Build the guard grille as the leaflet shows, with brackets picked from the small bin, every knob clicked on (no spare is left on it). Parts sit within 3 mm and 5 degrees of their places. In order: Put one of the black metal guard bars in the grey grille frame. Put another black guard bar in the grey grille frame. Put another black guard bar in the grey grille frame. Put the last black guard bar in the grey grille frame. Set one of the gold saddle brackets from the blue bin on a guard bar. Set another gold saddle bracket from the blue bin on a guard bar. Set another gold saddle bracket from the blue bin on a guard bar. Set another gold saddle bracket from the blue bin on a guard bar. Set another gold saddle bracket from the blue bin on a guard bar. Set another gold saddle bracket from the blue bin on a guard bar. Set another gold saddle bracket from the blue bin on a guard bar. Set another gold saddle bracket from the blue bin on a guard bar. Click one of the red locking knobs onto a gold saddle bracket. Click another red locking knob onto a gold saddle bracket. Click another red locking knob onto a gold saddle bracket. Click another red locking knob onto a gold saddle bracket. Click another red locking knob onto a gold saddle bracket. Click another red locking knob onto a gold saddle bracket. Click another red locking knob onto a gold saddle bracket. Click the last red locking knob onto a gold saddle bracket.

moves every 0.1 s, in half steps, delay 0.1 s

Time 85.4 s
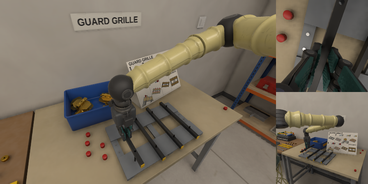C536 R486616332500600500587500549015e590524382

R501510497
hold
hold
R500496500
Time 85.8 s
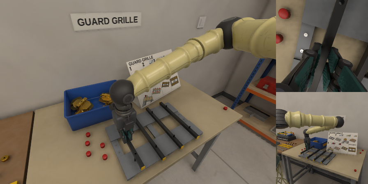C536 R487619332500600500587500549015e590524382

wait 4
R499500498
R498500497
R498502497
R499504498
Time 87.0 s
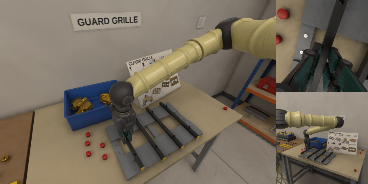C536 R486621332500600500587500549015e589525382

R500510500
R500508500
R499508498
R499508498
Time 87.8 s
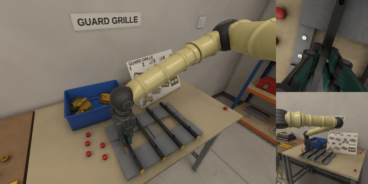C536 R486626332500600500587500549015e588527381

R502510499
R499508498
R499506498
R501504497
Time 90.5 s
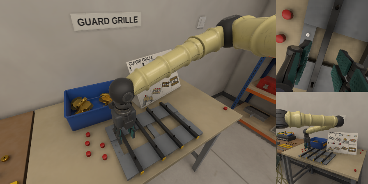C536 R486612332500600500587500549055e590521382

R475426531500502500512e506484501
R461440550
R455454563499504498513
R449460572
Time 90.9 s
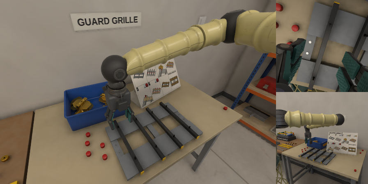C536 R477597344500600500588500547079e590518382

R447462576500502500514
R447462576501504502500
R448464575503504501514e469496501
R447464573503504501500
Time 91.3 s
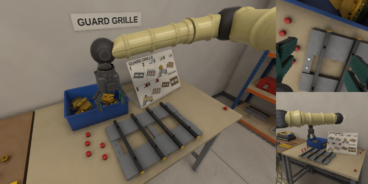C536 R466590361500600500589500545103e584516383

R448466570502502499509
R456470560500502500500
R463478546501502502503
R478488531e483502499
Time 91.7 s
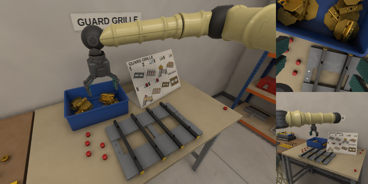C536 R457584372500600499590501543112e577515383

R486492519
hold
hold
hold
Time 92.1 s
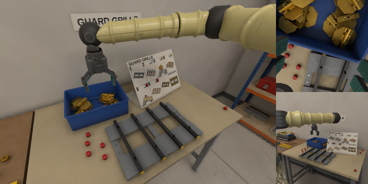C536 R455583375500600500590500543112e575515382

hold
R496500501500504500500
R492502503500506500494
R484506505499510503500
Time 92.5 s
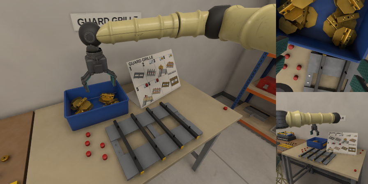C536 R454584376499600500591501540109e574515382

R476510511501514504488
R468512514501520504500
R462516515499524506492
R459516517498526508500e476516497
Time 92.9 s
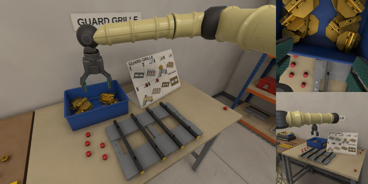C536 R448587379496600499596504528093e570516382

R458516520498528508491
R457516519500528507500
R456518517500528507492
R455518520498528508500
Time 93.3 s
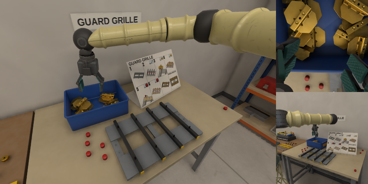C536 R439591383491600499599509507077e563519381

R455518522499528510492
R456518524501528509500
R455518522500528507492
R455522520500530507500
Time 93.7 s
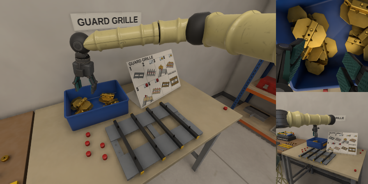C536 R429595389486599501598514486062e556521380

R459526517500528507494e470522491
R470536513500518507500
R478544507501508504496
R485546503
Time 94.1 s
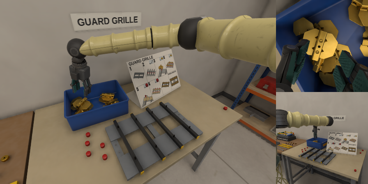C536 R422604392482598503594518471052e550525378

R490540499
R494530499
R497516499
R499506498
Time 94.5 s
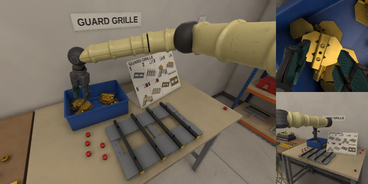C536 R420610392482598503594518472052e548528377

R499500498500500500503
R499498498500500500503
R500496500500500500496
R502498499
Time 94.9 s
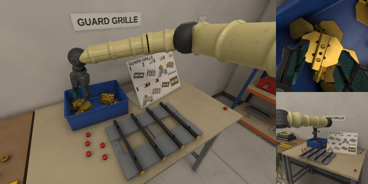C536 R420610392482598503594518472050e547528377

hold
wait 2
R499500498
R498502497500500500497
R498508497
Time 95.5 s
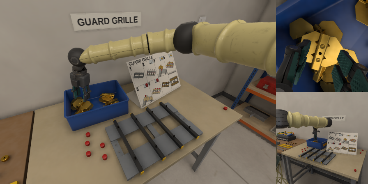C536 R420610392482598503594518472050e547528377

R496512498500500500496
R496518498
R496522498501500502496
R494524499
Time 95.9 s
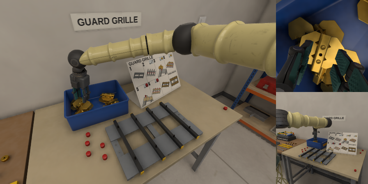C536 R420614392482598503594518472041e546530376

R494522499500500500497
R493520497
R493516497
R496510498
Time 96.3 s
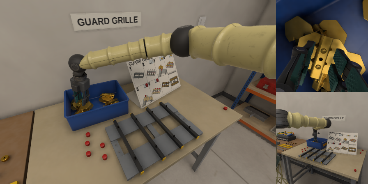C536 R418619392482598502594518472036e544531375

R499504498
hold
hold
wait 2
R499498498502500499464
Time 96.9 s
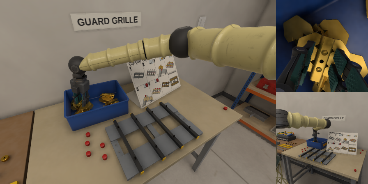C536 R418620392482598503594518472036e544532375

hold
R501500497500500500500
R502502499
R500504500
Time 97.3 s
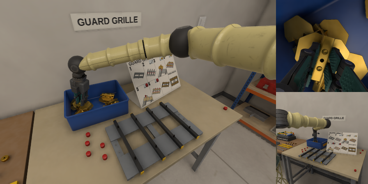C536 R418619391482598503594518472020e544531375

hold
hold
R499496498
R499486498e503502501
R498468501
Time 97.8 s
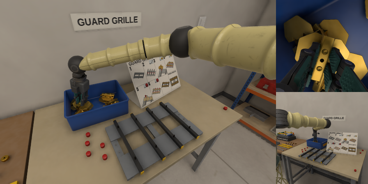C536 R418618391482598503594518472020e544532375

R498450501
R500432500500498500500
R503424498501492497500
R511424491501484497500
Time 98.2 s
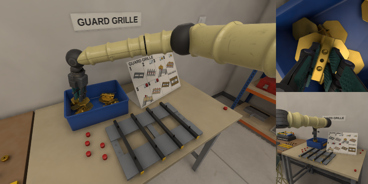C536 R418607392482598503595518473020e546526376

R519434478501478494500
R540456469502474492500e535484510
R560478460502470492500
R570494454500468493500
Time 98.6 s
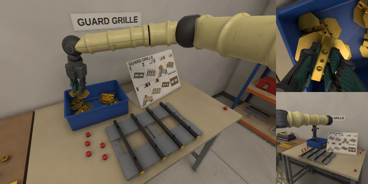C536 R424596387486599502598514490020e553522379

R570498449500468493500
R567502449501468490500
R567504449501468490500
R572504446501466490500e549502506
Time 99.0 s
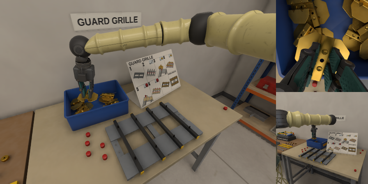C536 R439596377491600500599509514020e564520381

R574500444502468492500
R574504449500468493500
R572512453500470493500
R567526456500480493500
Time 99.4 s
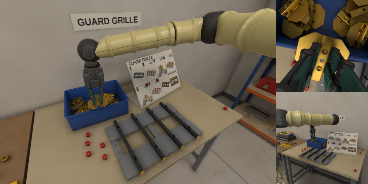C536 R455597366496600500593504537020e576519382

R562536457499488496500
R559542454499492496500
R556548458501492497500e533514500
R548552464499494498500
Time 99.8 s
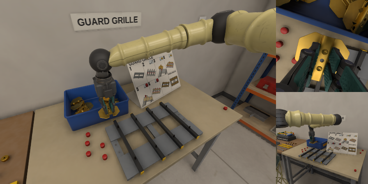C536 R468605357499600500589501546020e584520382

R537556473499496498500
R519554485
R507552493
R501534497
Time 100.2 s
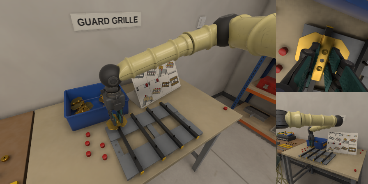C536 R474617352500600500588500548020e585523382

R501520497
R501508497
hold
hold
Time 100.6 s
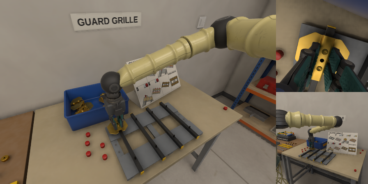C536 R474621352500600500588500548020e584524382

R500498500
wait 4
R501500497
R502502499
R502504499
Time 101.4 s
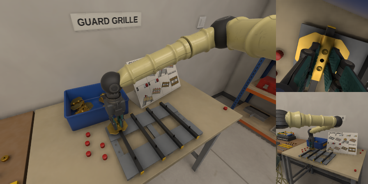C536 R475622352500600500588500548020e584524382

R500506500
R500508500
R500508500
R499498498
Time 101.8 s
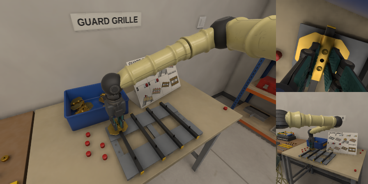C536 R475623352500600501588500548020e584524382

hold
R500498500
hold
hold
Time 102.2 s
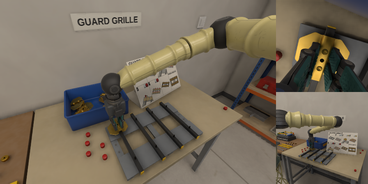C536 R475623352500600500588500548020e584524382

hold
hold
R500498500500498500500
R502498499
R502500499
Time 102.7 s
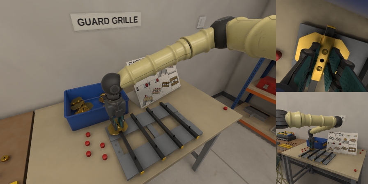C536 R475623352500600500587500549020e584524382

R502502499
R502502499
R502502499
R501504497
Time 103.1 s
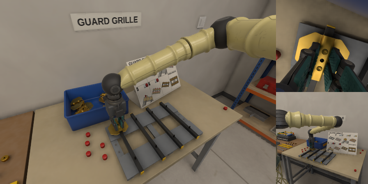C536 R475623352500600500587500549020e584524382

R499506498
R497506499
R500506500
R500506500
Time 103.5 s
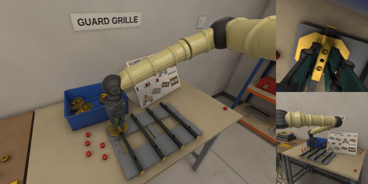C536 R475625352500600500587500549020e584525382

R500506500
R500504500
R500504500
R499504498
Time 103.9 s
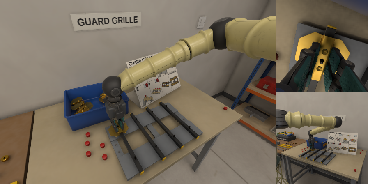C536 R475626352500600500587500549020e583525382

R501506497
hold
R502502499
R499498498
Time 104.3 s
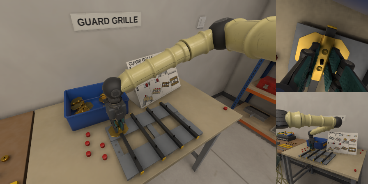C536 R475627352499600500587500549020e583525382

hold
R499498498
hold
hold
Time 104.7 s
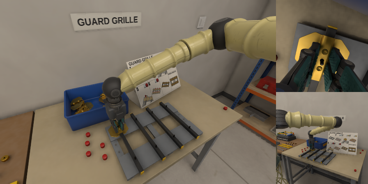C536 R475627352500600500587500549020e583525382

hold
R502500499500500500516
hold
hold
R499498498
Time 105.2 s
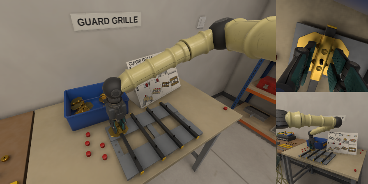C536 R475627352500600500587500549036e583525382

hold
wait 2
R500490500
R500478500500500500505
R501462497
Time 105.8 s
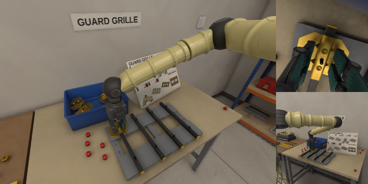C536 R475626352500600500587500549036e584524382

R498448497
R497434499500506500500
R498426504499512498505
R496428512499522498500
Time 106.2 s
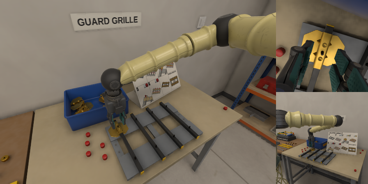C536 R475614352499600500589501546044e587520382

R495432518499532498504
R494440520499538498500e510490501
R494450523496538498500
R491464530496538498500
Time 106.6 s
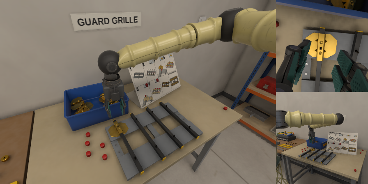C536 R474600356500600499597500523050e589517382

R488476537499538498500
R486490540499536498500
R483496543499536498500
R483498543499538498500
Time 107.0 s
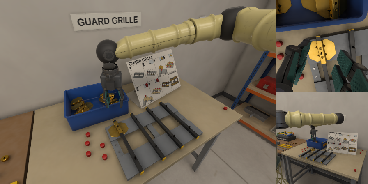C536 R471596365501600497600499495050e588516383

R484498542499538498500
R486500540497536499500
R486502540498536501500e494508499
R485502543500538500500
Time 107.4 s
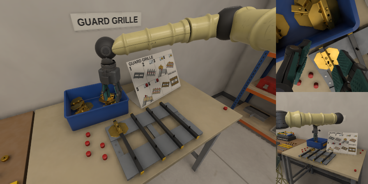C536 R468596374501600494595498468050e586517383

R487502542499538498500
R484500542499538498500
R483496543499536498500
R484498542499536498500
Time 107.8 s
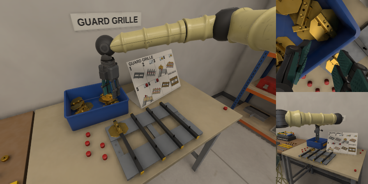C536 R465596384500600493581496442050e582517382

R486500540500538500500
R486500540500538500500
R486498540500536500500
R486498540499536498500
